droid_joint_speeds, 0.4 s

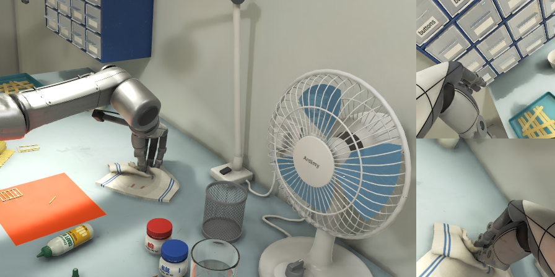R joints 45 60 -35 69 91 -59 -33, 736 -481 22, 2 2 -100, 79 61 2, 0, tips 16 38 135, 26 53 135, 9 55 136, -11 51 132. L joints 64 53 -38 121 56 -102 66, 647 190 270, 0 0 -100, -100 0 0, 104, tips 9 10 133, 25 -112 135, 7 -113 135, -11 -113 131. Torso joints 605. Camera 175 -1361 618, 58 68 -44, 79 -61 9

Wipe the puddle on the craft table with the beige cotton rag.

[-0.04, 0.06, -0.11, 0.29, -0.07, 0.12, 0.27, 1.00, 0.000, 0.000, 0.000, 0.000, 0.000, 0.000, 0.000, 0.000, 0.000, 0.000, 0.000, 0.000, 0.00, 0.00, 0.00, 0.00, 0.00, 0.00, 0.00, 0.00, 0.000, 0.000, 0.000, 0.000, 0.000, 0.000, 0.000, 0.000, 0.000, 0.000, 0.000, 0.000, -0.002]
